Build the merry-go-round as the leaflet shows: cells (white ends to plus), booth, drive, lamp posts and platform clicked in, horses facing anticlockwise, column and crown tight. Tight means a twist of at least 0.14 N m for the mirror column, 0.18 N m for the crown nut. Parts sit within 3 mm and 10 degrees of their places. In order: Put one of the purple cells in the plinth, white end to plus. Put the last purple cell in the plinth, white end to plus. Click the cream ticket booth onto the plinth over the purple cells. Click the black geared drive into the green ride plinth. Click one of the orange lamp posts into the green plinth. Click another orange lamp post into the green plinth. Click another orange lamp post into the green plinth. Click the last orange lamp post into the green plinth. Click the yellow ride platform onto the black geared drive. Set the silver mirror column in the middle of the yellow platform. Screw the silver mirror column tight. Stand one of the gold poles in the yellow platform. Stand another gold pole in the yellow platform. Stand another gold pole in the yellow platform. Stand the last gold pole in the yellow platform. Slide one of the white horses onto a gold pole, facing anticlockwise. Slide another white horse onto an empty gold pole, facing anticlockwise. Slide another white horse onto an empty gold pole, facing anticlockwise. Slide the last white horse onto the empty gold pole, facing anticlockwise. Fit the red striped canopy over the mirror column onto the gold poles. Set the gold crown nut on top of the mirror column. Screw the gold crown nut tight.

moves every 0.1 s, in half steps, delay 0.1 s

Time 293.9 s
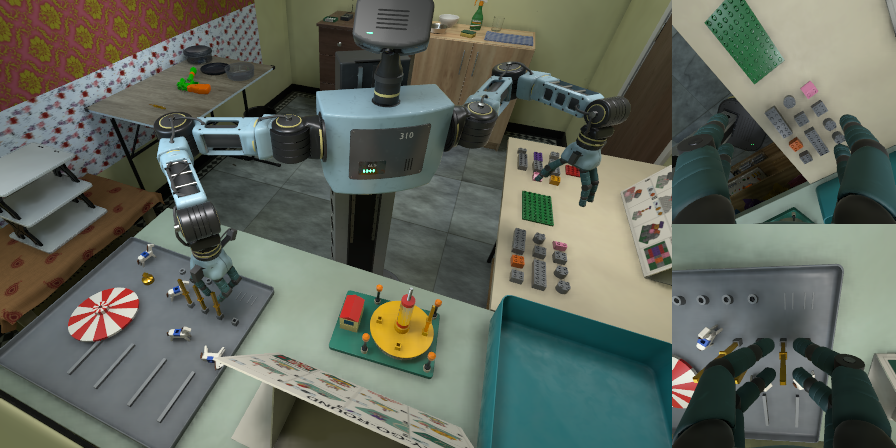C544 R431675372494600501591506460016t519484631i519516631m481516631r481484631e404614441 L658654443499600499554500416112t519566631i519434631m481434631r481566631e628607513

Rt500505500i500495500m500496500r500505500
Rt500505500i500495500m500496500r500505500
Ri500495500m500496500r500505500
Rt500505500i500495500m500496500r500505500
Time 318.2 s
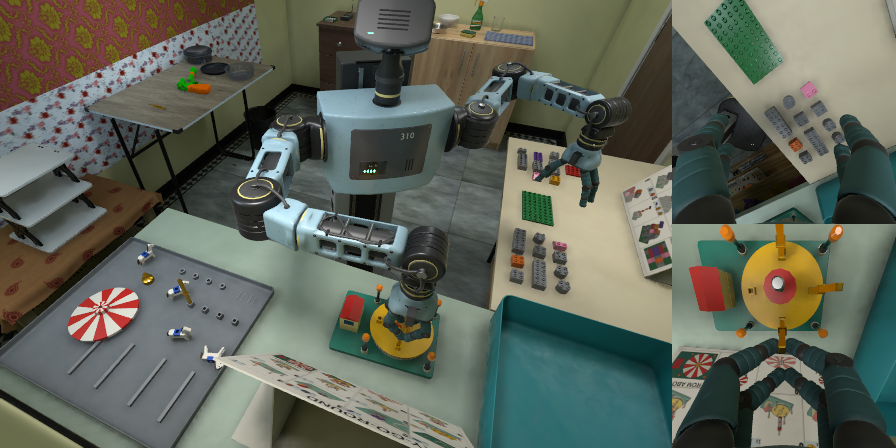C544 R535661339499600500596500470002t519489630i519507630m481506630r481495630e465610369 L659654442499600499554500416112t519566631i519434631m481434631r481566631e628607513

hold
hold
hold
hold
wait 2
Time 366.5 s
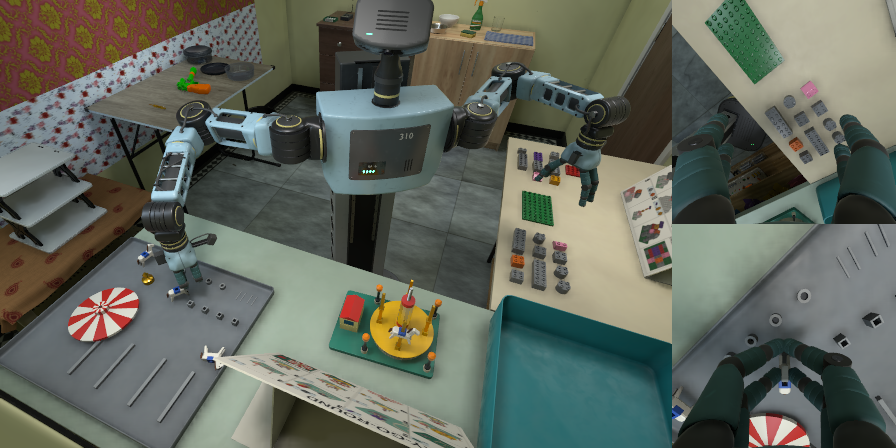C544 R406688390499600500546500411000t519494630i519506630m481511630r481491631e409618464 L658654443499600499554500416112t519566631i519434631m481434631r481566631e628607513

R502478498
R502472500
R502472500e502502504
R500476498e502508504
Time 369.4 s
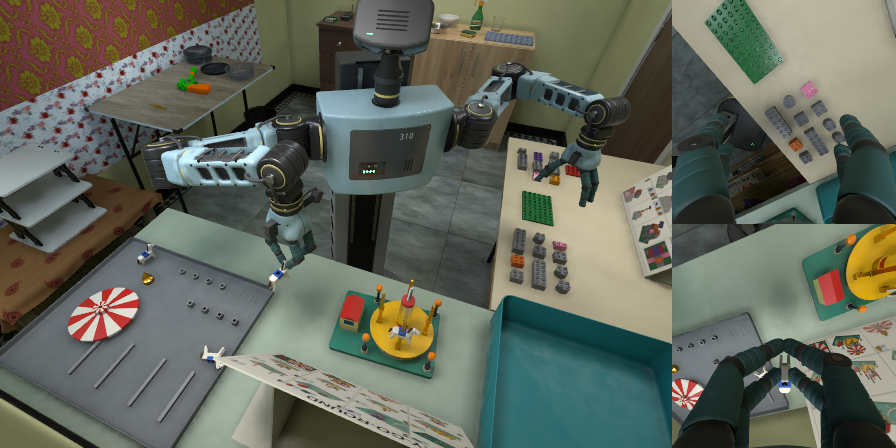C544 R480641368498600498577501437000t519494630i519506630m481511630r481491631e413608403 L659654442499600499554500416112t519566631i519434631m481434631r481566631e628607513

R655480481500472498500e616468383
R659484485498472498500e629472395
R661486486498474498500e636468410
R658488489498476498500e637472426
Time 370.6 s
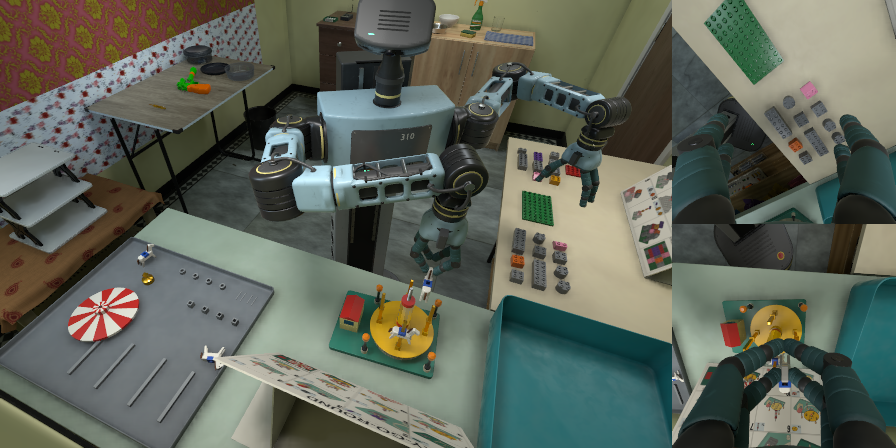C544 R551641364497600498595502468000t519494630i519506630m481511630r481491631e475599370 L659654442499600499554500416112t519566631i519434631m481434631r481566631e628607513

R524574500
R508548499
R500528502498500498500
hold
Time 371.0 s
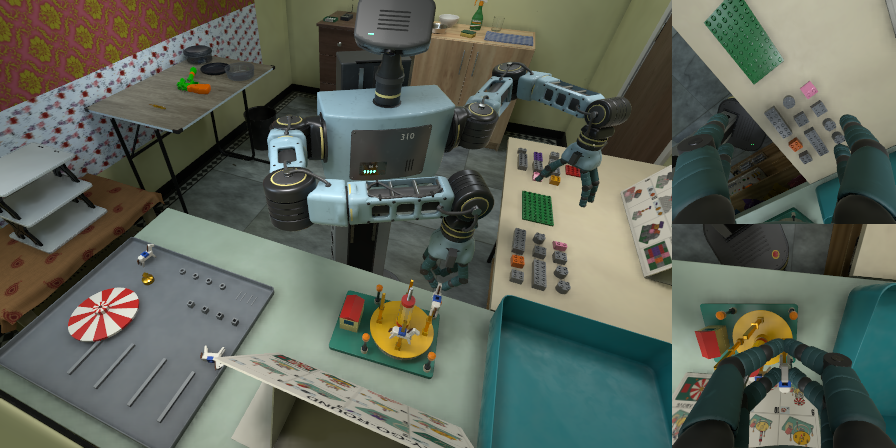C544 R555652363499600498595501470000t519494630i519506630m481511630r481491631e480604370 L659654442499600499554500416112t519566631i519434631m481434631r481566631e628607513

hold
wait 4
R496500502
R494498502
hold
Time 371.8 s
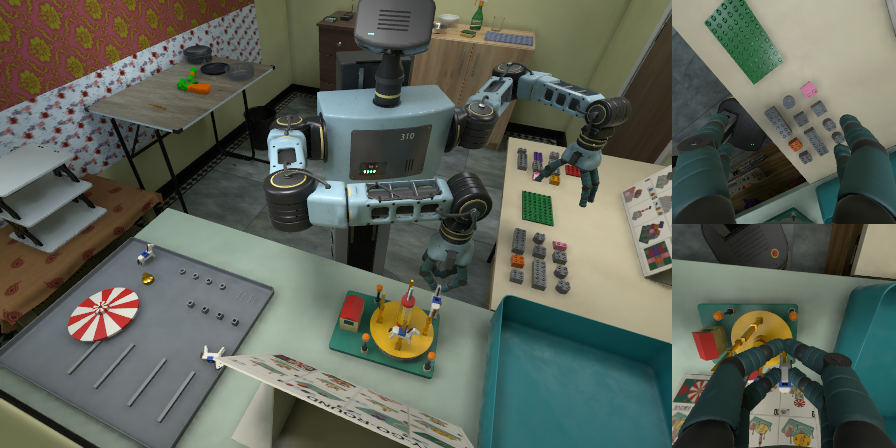C544 R555654364499600497595500470000t519494630i519506630m481511630r481491631e480605370 L659654442499600499554500416112t519566631i519434631m481434631r481566631e628607513

hold
hold
hold
R498506502498500502500
R498512502496500502500
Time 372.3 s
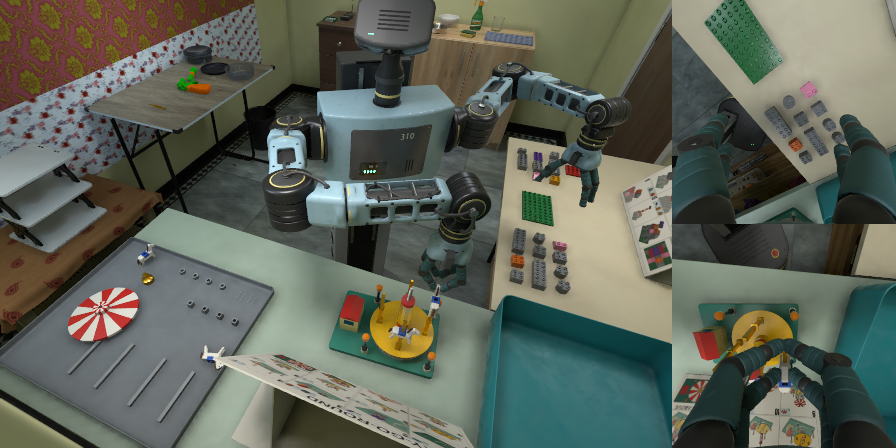C544 R555653364499600497595500470000t519494630i519506630m481511630r481491631e479605370 L659654442499600499554500416112t519566631i519434631m481434631r481566631e628607513

hold
R498506502
hold
hold
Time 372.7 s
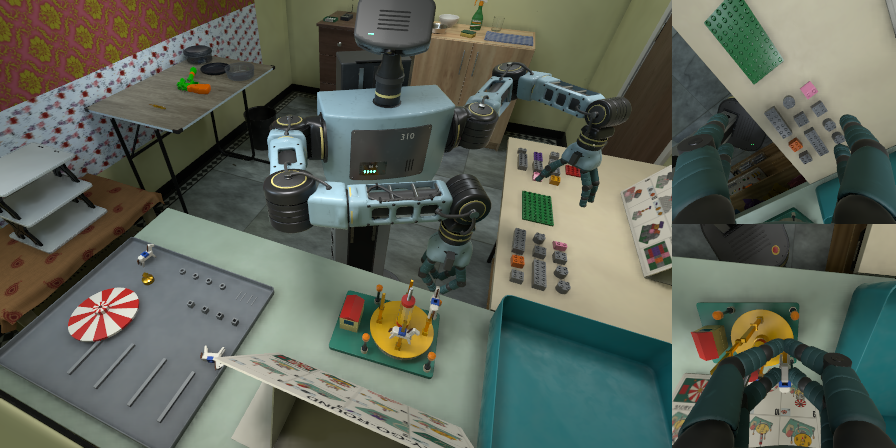C544 R555655364498600495595501470000t519494630i519506630m481511630r481491631e480605370 L659654442499600499554500416112t519566631i519434631m481434631r481566631e628607513

hold
R498500502498500500500
R498502502494500502500
R498504504
R498506504
R500506504
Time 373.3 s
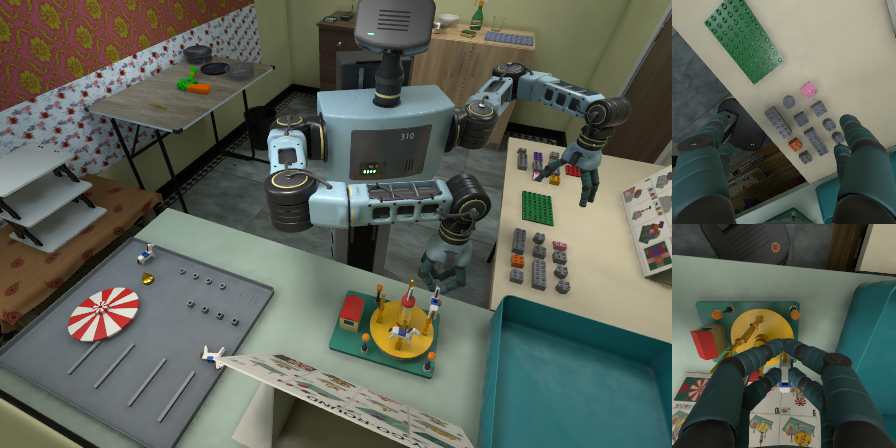C544 R555656364497600493595501470000t519494630i519506630m481511630r481491631e480605370 L659654442499600499554500416112t519566631i519434631m481434631r481566631e628607513

R500508502498498500500
R498508500
R496510500
R496512500
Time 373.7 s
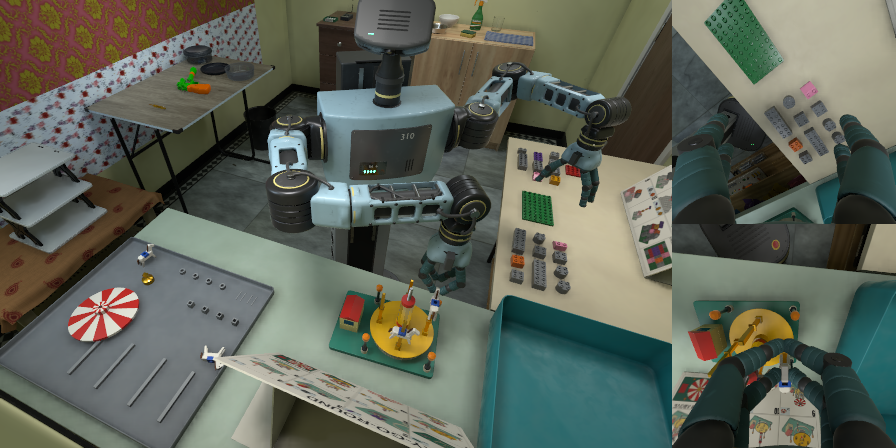C544 R555657364496600492596501471000t519494630i519506630m481511630r481491631e481605370 L659654442499600499554500416112t519566631i519434631m481434631r481566631e628607513

R498514500
R498514500
R498514500
R496514500
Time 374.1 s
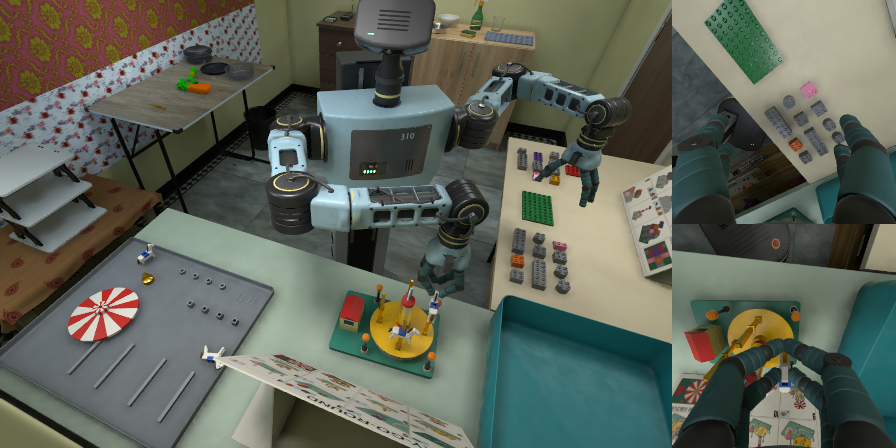C544 R555659364496600492596501471000t519494630i519506630m481511630r481491631e480606370 L659654442499600499554500416112t519566631i519434631m481434631r481566631e628607513

R496514500
R496514500
R498514500
R498514500
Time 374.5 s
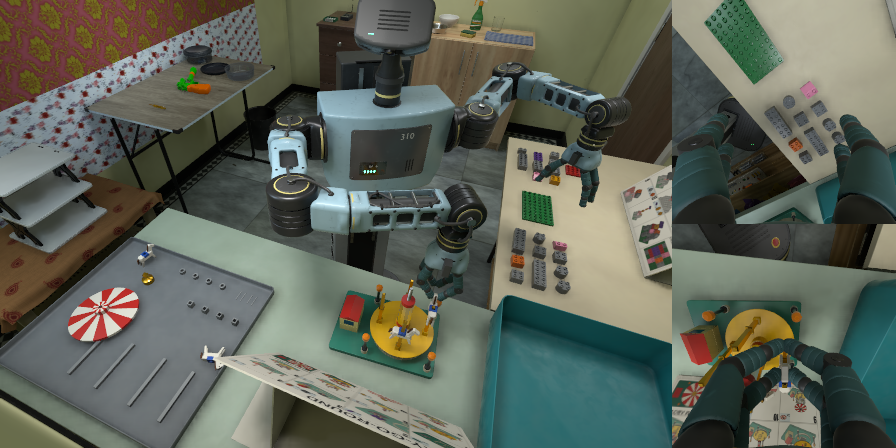C544 R555662363496600492596501471000t519494630i519506630m481511630r481491631e480608369 L659654442499600499554500416112t519566631i519434631m481434631r481566631e628607513

R498512502
R498512502
R498512502
R498512502
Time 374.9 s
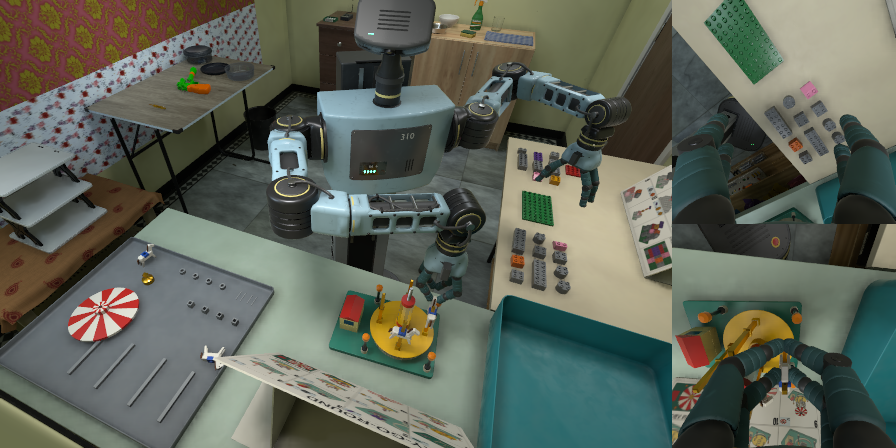C544 R555664363496600492596501471000t519494630i519506630m481511630r481491631e480609369 L659654442499600499554500416112t519566631i519434631m481434631r481566631e628607513

R498514502
R498514502
R498516502
R498514502
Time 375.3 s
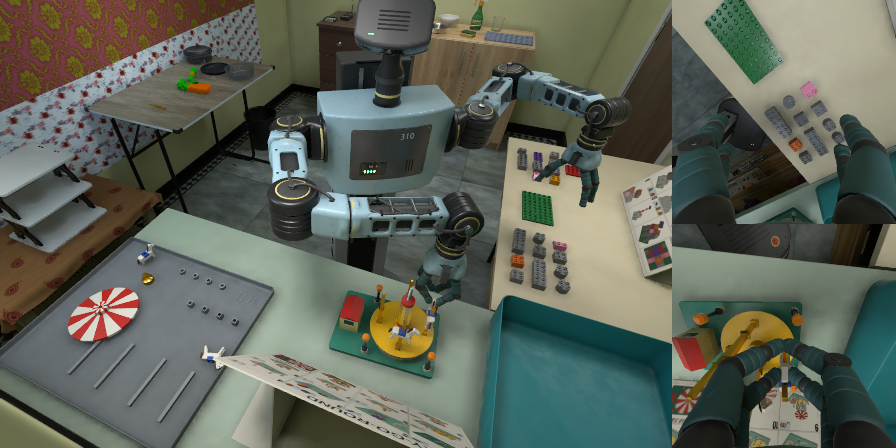C544 R555666363496600492596501471000t519494630i519506630m481511630r481491631e480610369 L659654442499600499554500416112t519566631i519434631m481434631r481566631e628607513

R498514502
R498510502
R498506502
hold
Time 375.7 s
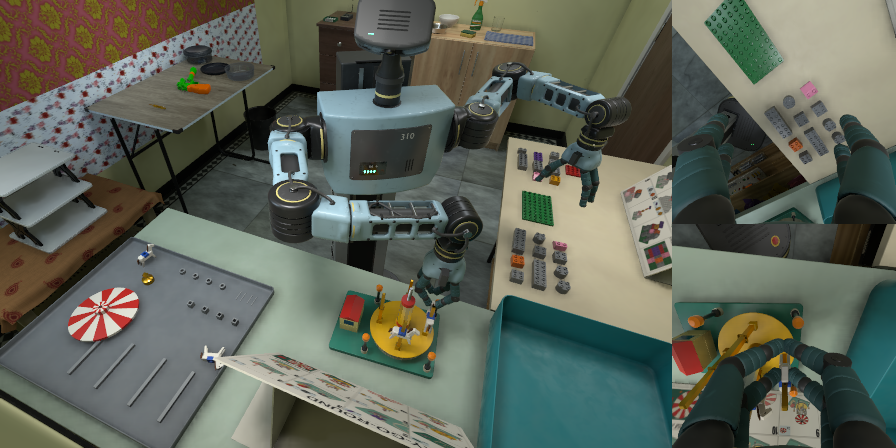C544 R555669363496600492596501471000t519494630i519506630m481511630r481491631e480611369 L659654442499600499554500416112t519566631i519434631m481434631r481566631e628607513

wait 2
Rt500506497i500489494m500486494r500514493
Rt500499499i500498498m500494497r500506497
R496498502t500492501i500508501m500503500r500496500
Rt500490501i500511501m500506500r500493500
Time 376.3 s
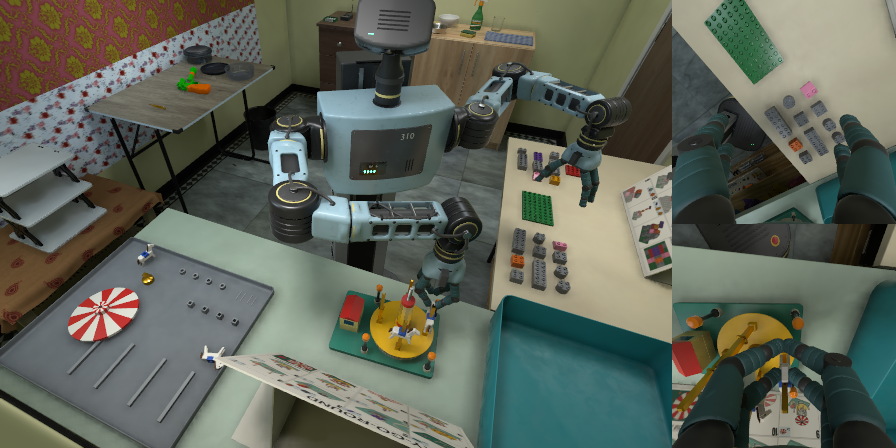C544 R555669364496600492596501471000t519493630i519506630m481511630r481490631e480611369 L659654442499600499554500416112t519566631i519434631m481434631r481566631e628607513

Rm500506501r500492501
Rt500495501
Rr500497500
Rm500501500
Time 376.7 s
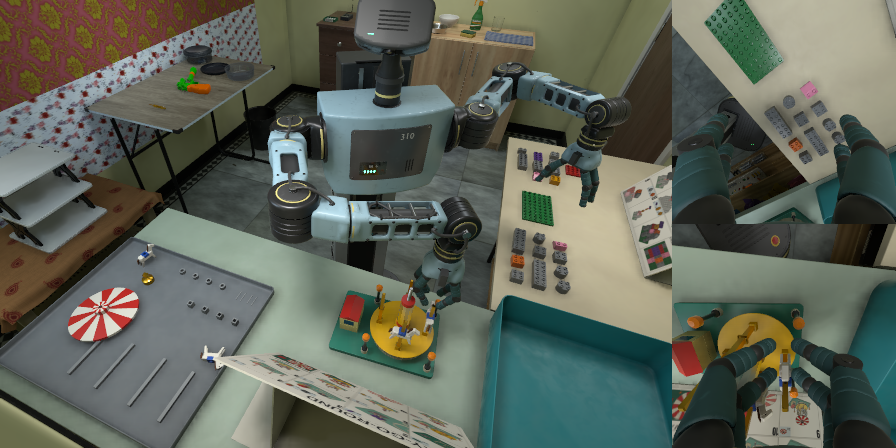C544 R555669364497600492596501471016t519484631i519516631m481517631r481484631e480611369 L659654442499600499554500416112t519566631i519434631m481434631r481566631e628607513

Rr500501500
hold
Rm500499500
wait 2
R496468500e500478502
R490436499500502500500
R470396498500508500500
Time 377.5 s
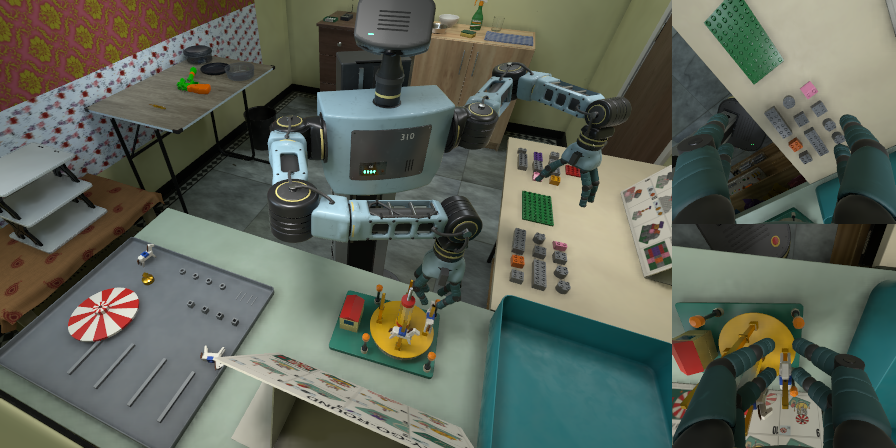C544 R555667363497600492596501471017t519483631i519516631m481517631r481484631e480611369 L659654442499600499554500416112t519566631i519434631m481434631r481566631e628607513

R442374498500516498500
R402382499500528498500
R368408501500538498500e381462515
R344444505500552498500e357478524
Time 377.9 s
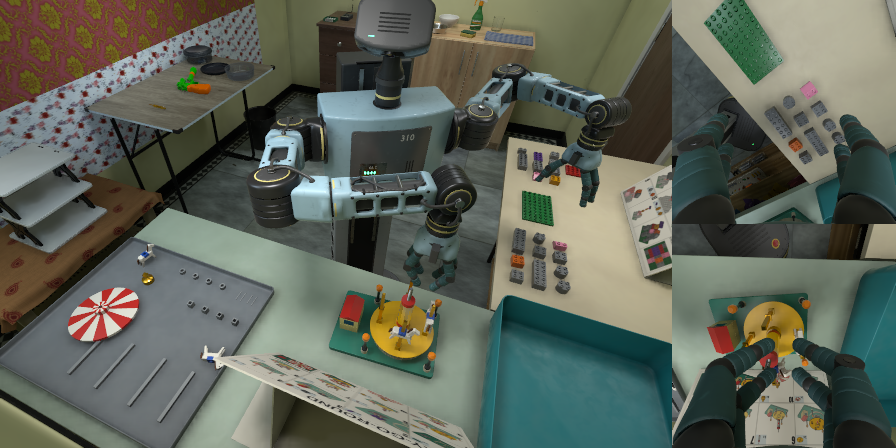C544 R545649363497600492592500462017t519483631i519517631m481516631r481484631e473603370 L659654442499600499554500416112t519566631i519434631m481434631r481566631e628608513

R332470508502562498500e348494537
R328488510502570496500e343506553
R326498510502578496500e345512571
R323502517502584496500
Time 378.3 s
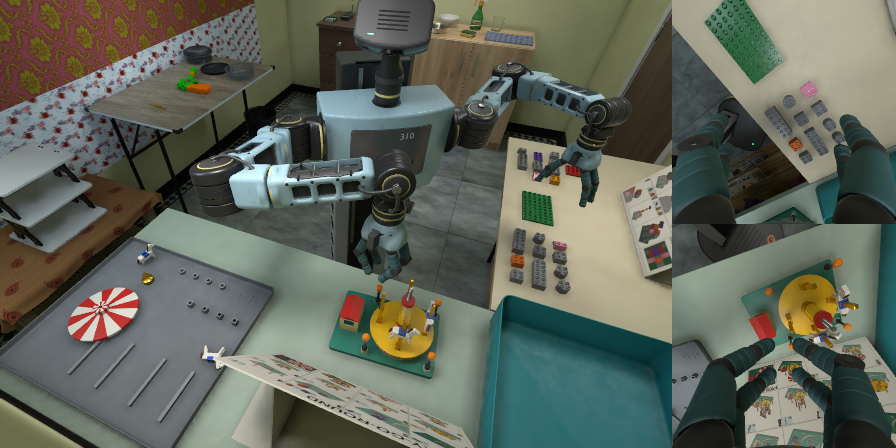C544 R516643363498600493571496430017t519483631i519517631m481516631r481484631e442601377 L659654442499600499554500416112t519566631i519434631m481434631r481566631e628607513

R319504521502590498500
R321504523502594498500
R325504521502596498500
R333506524502598496500
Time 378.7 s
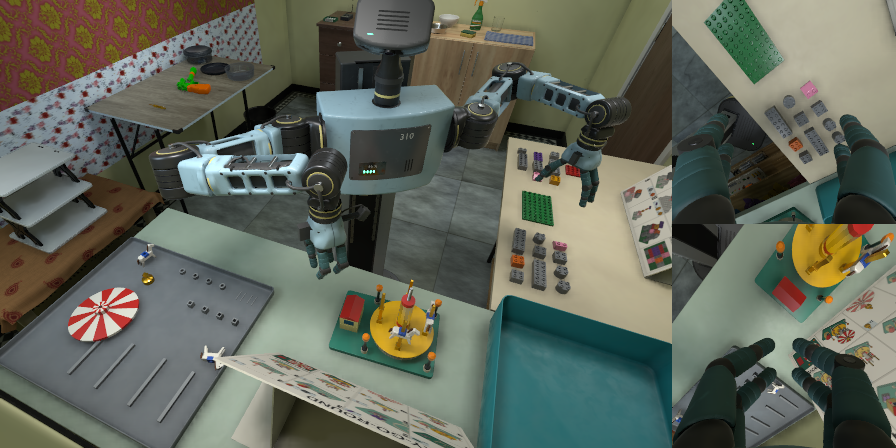C544 R491644365498600494534495406017t519483631i519517631m481516631r481484631e424604390 L659654442499600499554500416112t519566631i519434631m481434631r481566631e628607513

R338508530502598498500
R342512537502598498500
R345514545504598498500
R345516553502600498500
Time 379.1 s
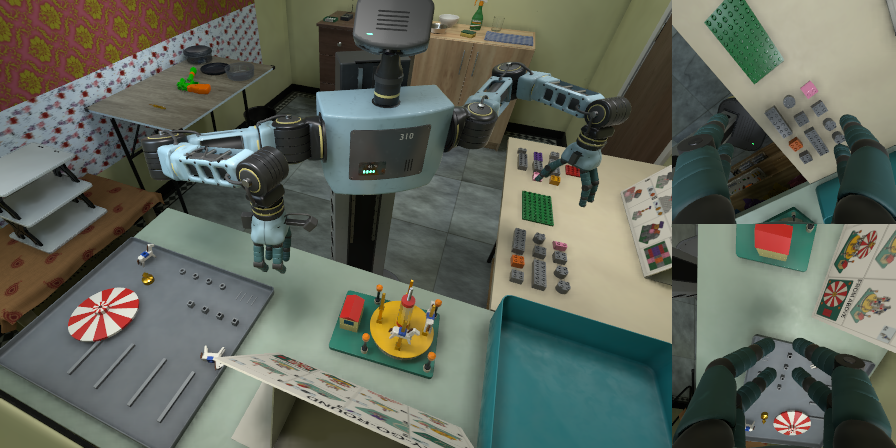C544 R465645369498600496481496402017t519483631i519517631m481516631r481484631e408610413 L659654442499600499554500416112t519566631i519434631m481434631r481566631e628607513

R346518559502600498500e485540659
R348520565502600498500e499536656
R351524569502598498500e515516651
R351526575504598498500e527484654 Le500500500
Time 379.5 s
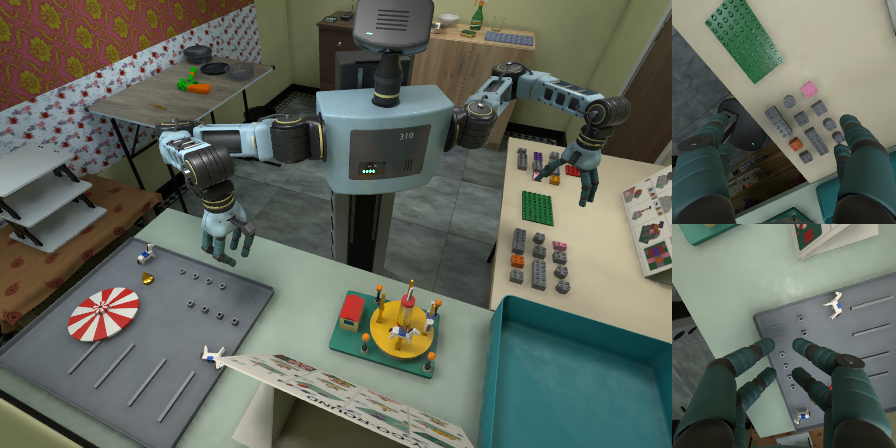C544 R441648378500600497433498426017t519483631i519517631m481516631r481484631e404616439 L658654443499600499554500416112t519566631i519434631m481434631r481566631e628607513

R349524581504598500500e540468645
R350524589504596502500e545476631
R350524595502594502500
R355530599502590502500
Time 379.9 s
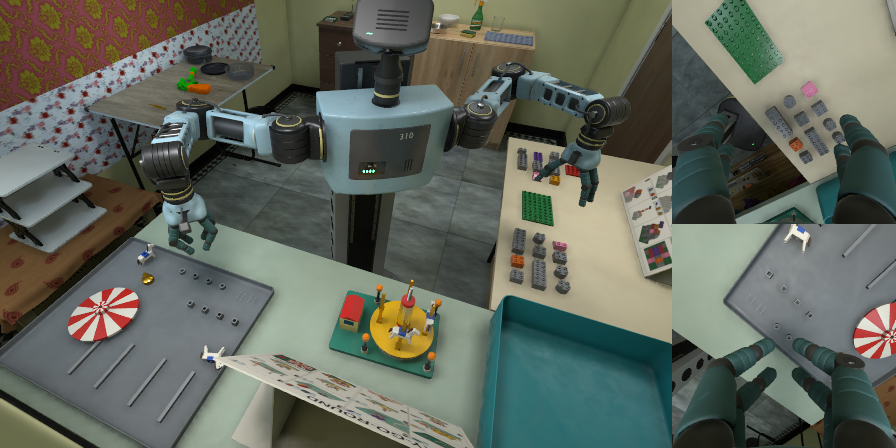C544 R414652392501600499403500476017t519483631i519517631m481516631r481484631e410614467 L658654443499600499554500416112t519566631i519434631m481434631r481566631e628607513

R359536602502586502500
R361546606502580502500
R361556608502574502500e536504550
R361564606502566502500e528514534
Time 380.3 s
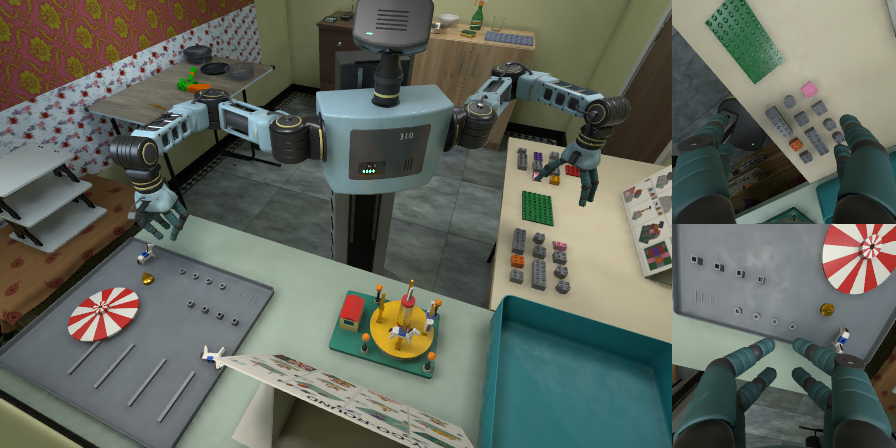C544 R395658405501600499401501517017t519483631i519517631m481516631r481484631e416614477 L658654443499600499554500416112t519566631i519434631m481434631r481566631e628607513

R367568600504558502500
R388578588504546502500
R413586570502534502500
R445582548502520504500
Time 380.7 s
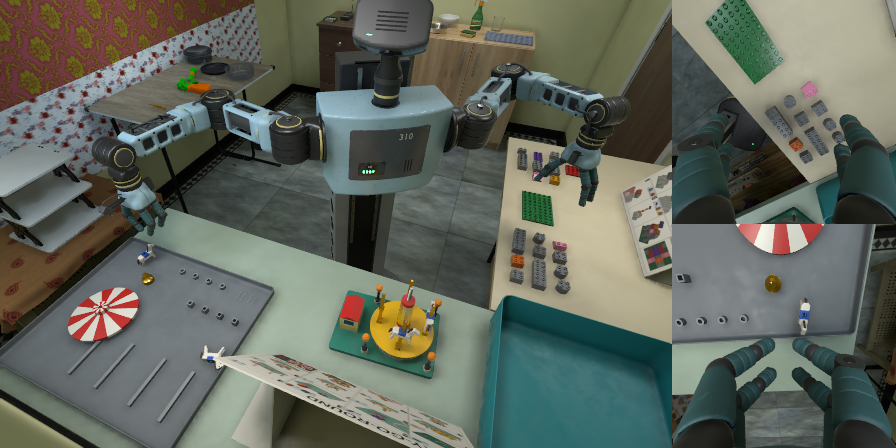C544 R372671421502600500412502548017t519483631i519517631m481516631r481484631e419617481 L658654443499600499554500416112t519566631i519434631m481434631r481566631e628608513

R472568526502510504500
R491544511
hold
R502508500500502502500
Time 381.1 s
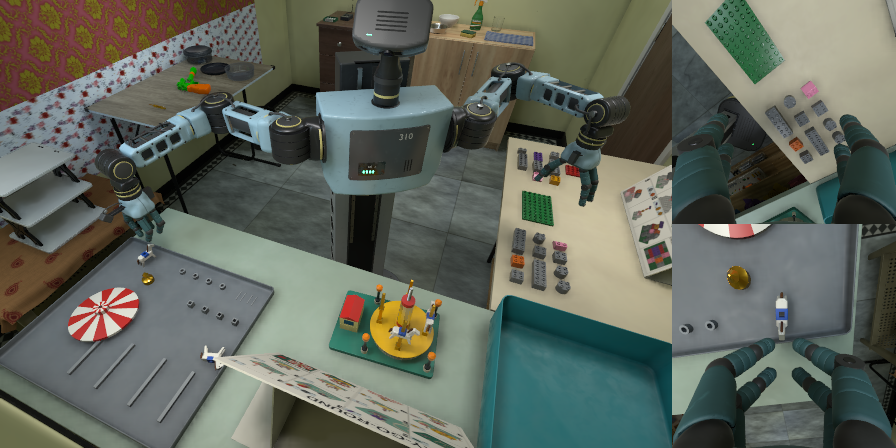C544 R369680424501600501414501552017t519483631i519517631m481516631r481484631e419618481 L658654443499600499554500416112t519566631i519434631m481434631r481566631e628608513

hold
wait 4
R502500498
R504502496
hold
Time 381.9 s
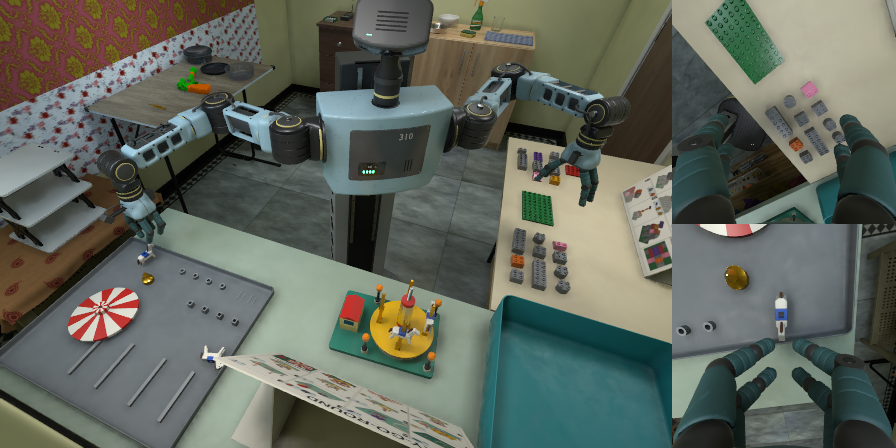C544 R369680424501600501415500552017t519483631i519517631m481516631r481484631e419619481 L658654443499600499554500416112t519566631i519434631m481434631r481566631e628608513

hold
hold
hold
R504510500t500498500i500503500m500503500r500497500
R506522500500498500500
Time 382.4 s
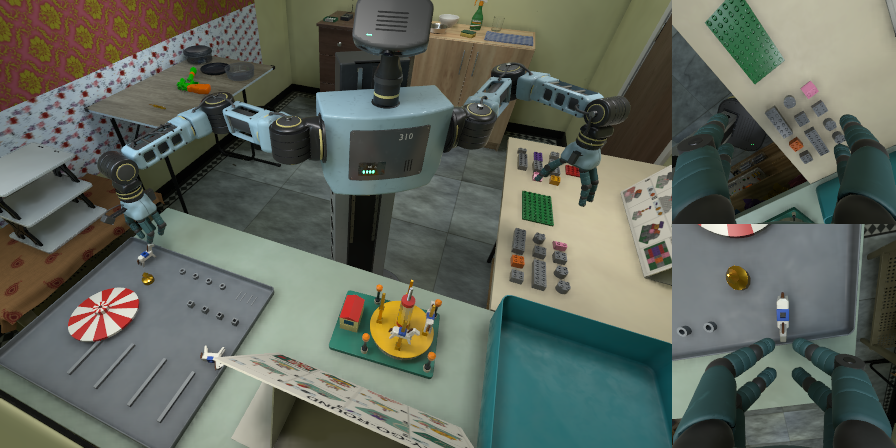C544 R369680424501600501415500552017t519483631i519517631m481516631r481484631e419619481 L658654443499600499554500416112t519566631i519434631m481434631r481566631e628608513

R506534500i500502500
R504538500m500501500
R500534500
R500524500
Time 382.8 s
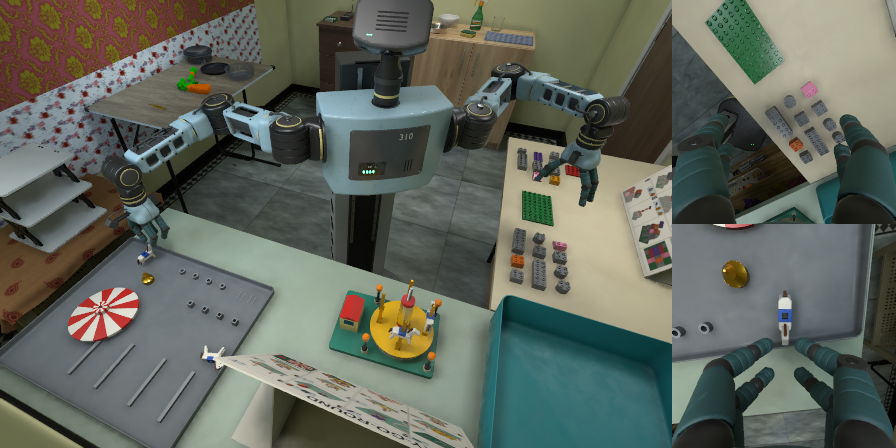C544 R370685424501600501414500552022t519481631i519519631m481519631r481481631e419620481 L658654443499600499554500416112t519566631i519434631m481434631r481566631e628608513

hold
hold
hold
hold
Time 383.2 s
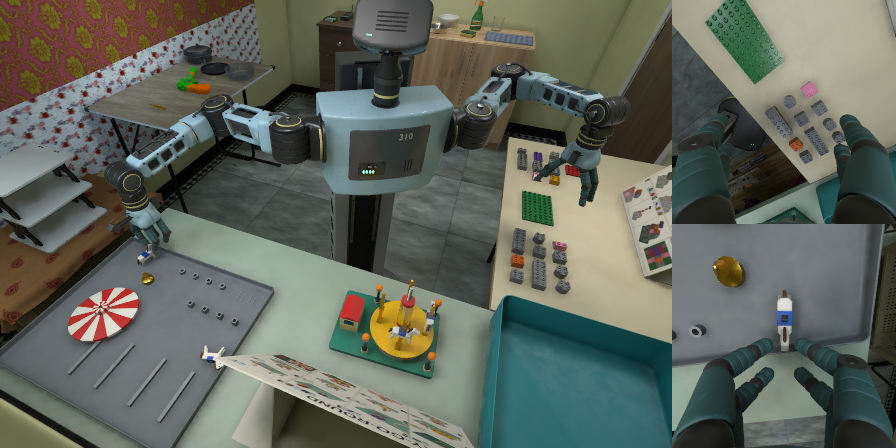C544 R370688424501600501414500551022t519481631i519519631m481519631r481481631e419620481 L658654443499600499554500416112t519566631i519434631m481434631r481566631e628608513

Rt500506500i500496500m500495500r500506500
R500500498
Rt500506500i500496500m500495500r500506500
Rt500506500i500496500m500495500r500506500
Rt500506500i500496500m500495500r500506500
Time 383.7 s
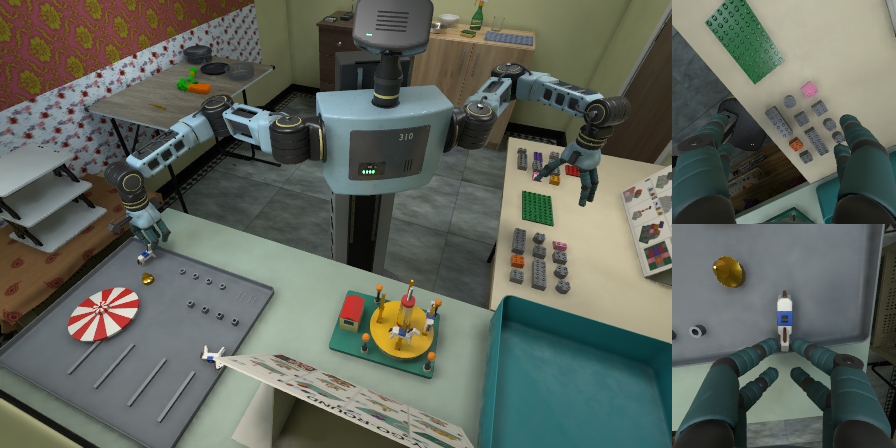C544 R370688424501600501414500551011t519488631i519515631m481514631r481487631e419620481 L658654443499600499554500416112t519566631i519434631m481434631r481566631e628608513

Rt500506500i500496500m500495500r500506500
Rt500502500i500501500m500495500r500506500
Rt500500499m500495500r500505500
Rm500495500
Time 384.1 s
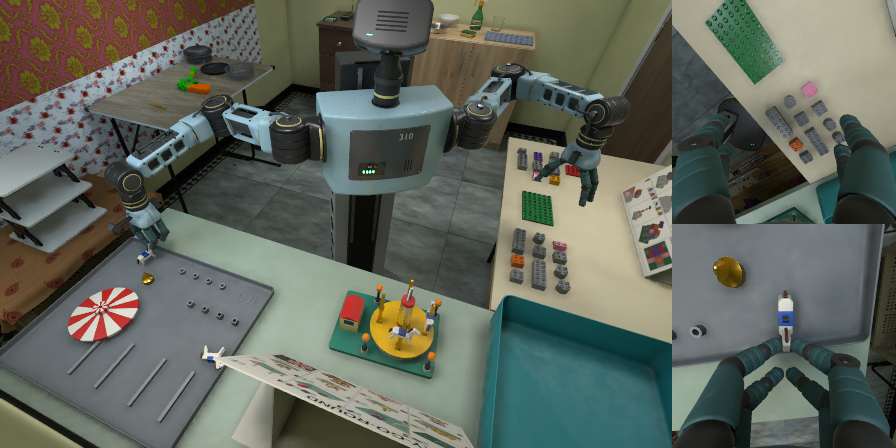C544 R370688424501600501414500551007t519492632i519515631m481509631r481493631e419620481 L658654443499600499554500416112t519566631i519434631m481434631r481566631e628608513

Rt500506498i500492498m500495498r500505497
Rt500510496i500486495m500490494r500511494
Rt500513495i500482493m500485492r500516491
Rm500486492
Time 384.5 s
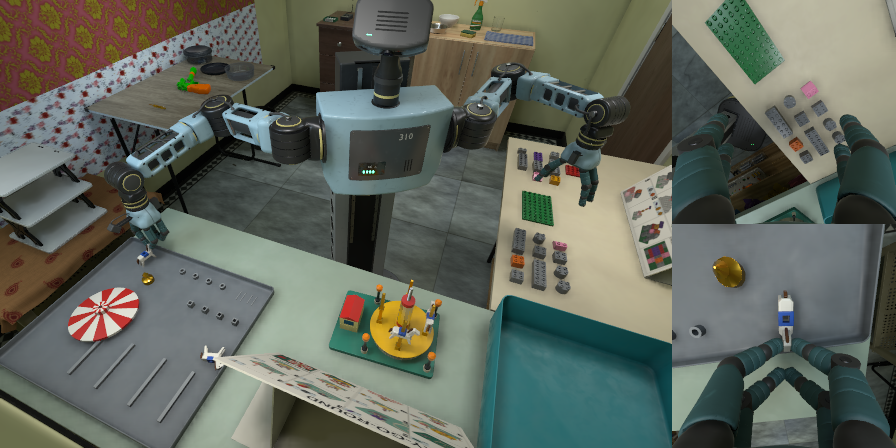C544 R370688424501600501414500551004t519493631i519514631m481507631r481495631e419620481 L658654443499600499554500416112t519566631i519434631m481434631r481566631e628608513

Rt500511495
Ri500482492
R500494498e498506496
R500486498
R500476498
